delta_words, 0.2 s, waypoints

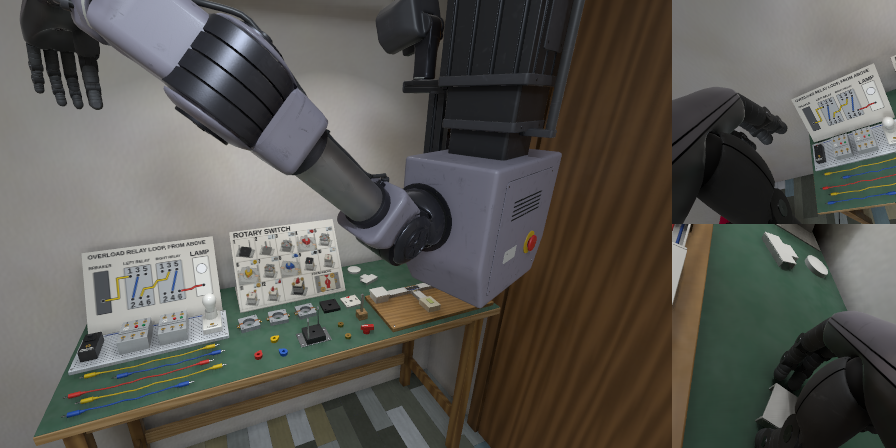R 428 727 1334, 0 100 0, -99 0 14, 46, tips 15 16 125, 23 77 125, 5 77 125, -11 40 66, -27 37 60. L -380 7 551, 0 100 0, 66 0 -75, 96, tips 15 12 123, 26 -105 124, 5 -106 125, -16 -106 122, -40 -102 103. Base. Camera 746, 0 35 94, 100 -1 0

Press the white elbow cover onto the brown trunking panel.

R down 2 close 1t500500500i500500500m500500500r500500501l500500500 B500500500
